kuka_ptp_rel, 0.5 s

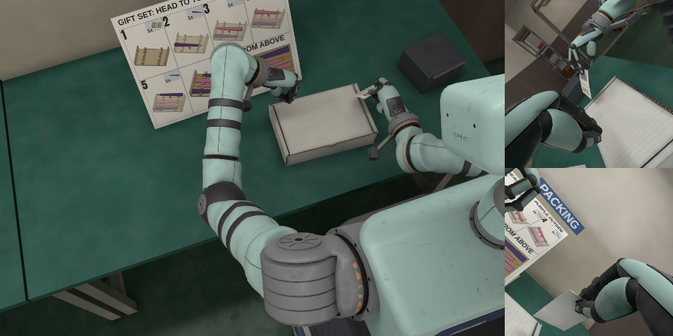R joints 17 29 -56 120 102 86 -128, 440 -105 152, 73 -5 -68, 68 -5 73, 0, tips 12 33 104, 18 40 105, 3 45 105. L joints 43 20 -16 79 108 -110 -26, 494 86 151, -1 -13 -99, 6 99 -13, 0, tips 12 -36 104, 18 -41 105, 3 -40 104. Torso joints 320. Base. Camera -75 312 1065, 42 -9 -90, -32 -95 -5

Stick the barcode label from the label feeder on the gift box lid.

R: PTP_REL {A1 1.72, A2 -11.72, A3 -4.57, A4 -12.88, A5 -13.53, A6 -0.20, A7 4.80}
